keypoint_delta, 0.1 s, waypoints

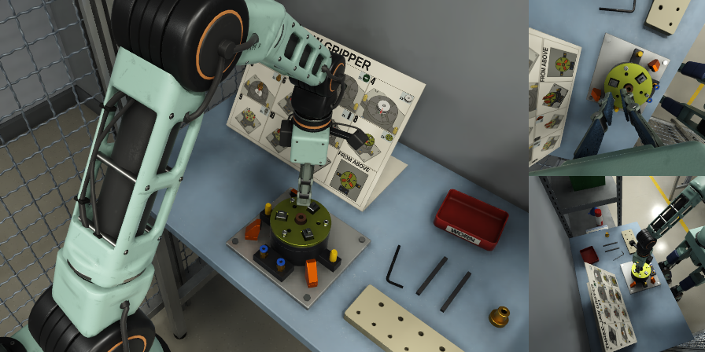R 81 729 623, 0 100 0, -12 0 -99, 18. Base. Camera 867, 0 74 67, 100 -1 0

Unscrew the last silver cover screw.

R492500506521499491481500508 B500500500
